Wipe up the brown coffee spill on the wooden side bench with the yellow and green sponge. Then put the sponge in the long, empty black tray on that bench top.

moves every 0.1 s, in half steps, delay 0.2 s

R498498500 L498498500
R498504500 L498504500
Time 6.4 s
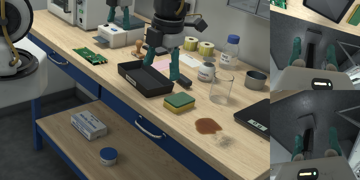C530 R523589429500600500564500423072e464488410 L496599529500600500564500423072e433510497

R498518498e502518502 L498518498e502520502
R496534498e502536500 L496534498e500536500
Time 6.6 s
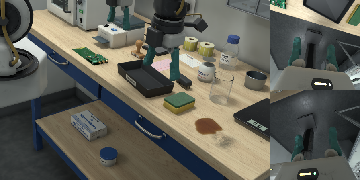C530 R523589429500600500564500423072e464488410 L496599530500600500564500423072e433510497

R496550500e502548502 L496550500e502550502
R498552500e506548503 L498552500e504552502
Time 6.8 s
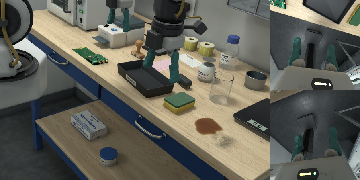C530 R523592429500600500564500423072e465489410 L496602529500600500564500423072e434511497

R498548500e504546502 L498548500e502550502
R498542498e500546500 L498542498e500546500
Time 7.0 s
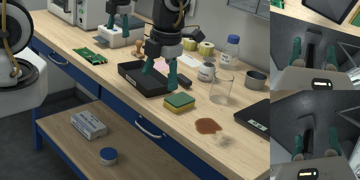C530 R523597429500600500564500423072e465494410 L496607530500600500564500423072e434516497

R496538498e498544498 L496536498e498544500
R496528498e494540499 L496528498e498538498
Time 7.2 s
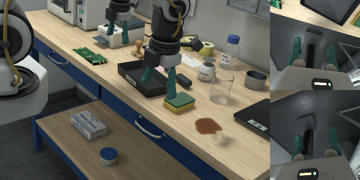C530 R523601429500600500564500423072e466498410 L496611530500600500564500423072e434521497

hold
hold
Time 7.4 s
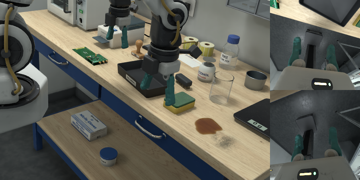C530 R523606429500600500564500423072e465503410 L496616529500600500564500423072e434525497

hold
L498500500
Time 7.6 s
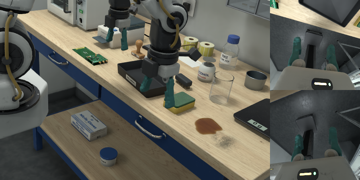C530 R523607428500600500564500423072e464506410 L495617529500600500564500423072e433528497

hold
R498498502
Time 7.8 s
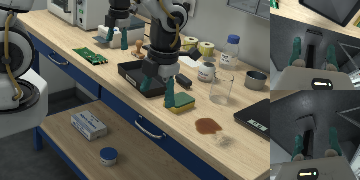C530 R523607429500600500564500423072e464506410 L495617529500600500564500423072e433528497

R506506524502500496500 L487498511
R516514551505500494500 L474498526
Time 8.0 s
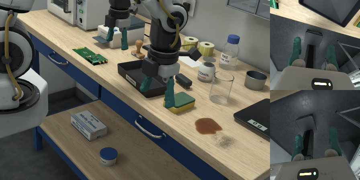C530 R523607429500600500564500423072e464506410 L496617530500600500564500423072e433528497

R525522578507500489500 L465500539
R530526594509500489500 L465500543
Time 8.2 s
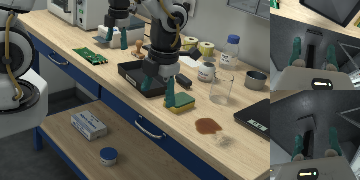C530 R524608431501600501564500423072e465506410 L494617531500600500564500423072e433528497

R533530604511500487500 L465498541
R535530603511500487500 L463498541
